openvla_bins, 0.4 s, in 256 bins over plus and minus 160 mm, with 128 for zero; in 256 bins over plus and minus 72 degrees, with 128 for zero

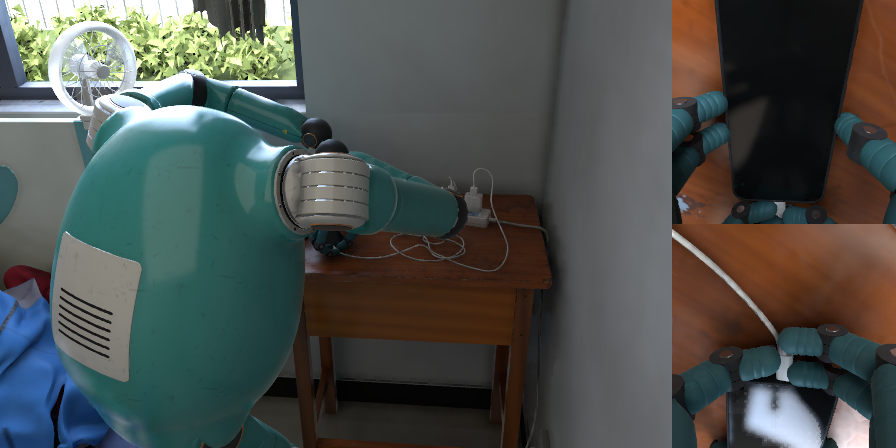R 1 63 1578, 4 87 49, -87 27 -41, 1, tips 0 -11 129, 12 5 132, -12 9 131. L -34 7 1648, 4 86 50, 94 -21 27, 70, tips 0 43 145, 12 -44 146, -12 -44 146. Base. Camera 1585, -5 -87 -50

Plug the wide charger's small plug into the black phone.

127 130 129 129 133 130 0 128 128 128 128 128 128 128 128 128 128 128 128 128 128 128 111 128 128 128 128 128 128 128 128 128 128 128 128
